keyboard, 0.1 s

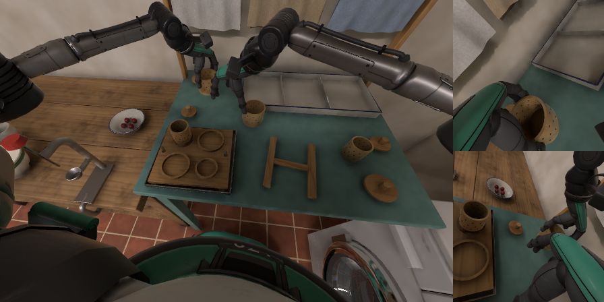R 0 318 387, 0 100 0, -76 0 65, 96, tips 15 -10 124, 24 103 125, 7 103 126, -10 40 66, -21 39 60. L -78 338 541, 0 100 0, -52 0 -85, 69, tips 15 -4 124, 24 -88 125, 6 -87 125, -10 -43 55, -22 -41 51. Base. Head 14 52. Camera 434, -2 83 55, 100 2 0

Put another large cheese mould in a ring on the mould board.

R> d16 f1 w7 q1 L> r4 s2 x15
